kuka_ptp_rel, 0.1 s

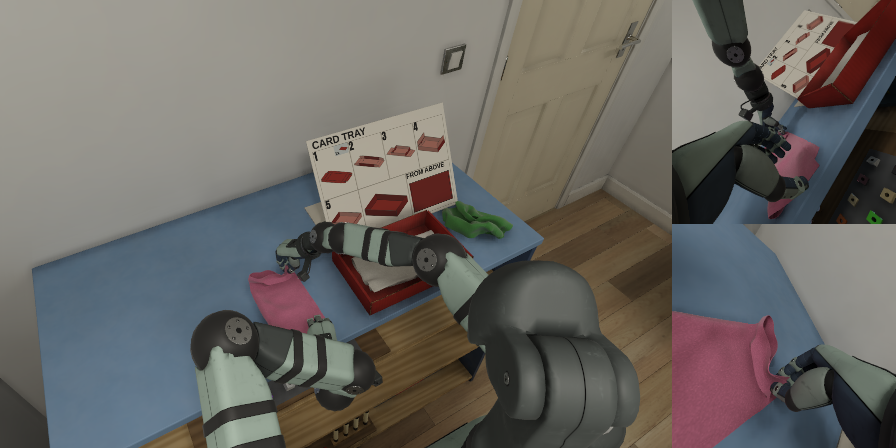R joints 102 1 35 49 14 -17 -43, 700 -39 24, 5 3 -100, 87 50 5, 0, tips 14 38 102, 16 49 105, 3 46 104, -11 43 102. L joints 107 -2 60 122 81 60 29, 465 -23 52, 42 -12 -90, -87 24 -44, 38, tips 12 -14 104, 18 -65 105, 3 -65 105, -11 -65 103. Torso joints 733. Base. Camera 8 190 911, 63 -33 -71, -46 -89 0

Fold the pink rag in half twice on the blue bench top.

R: PTP_REL {A1 -0.18, A2 0.01, A3 -0.03, A4 -0.10, A5 -0.09, A6 0.05, A7 -0.04}
L: PTP_REL {A1 -0.47, A2 -1.61, A3 -1.34, A4 -1.51, A5 0.20, A6 -0.15, A7 1.78}
SET_torso({t1 1.2})
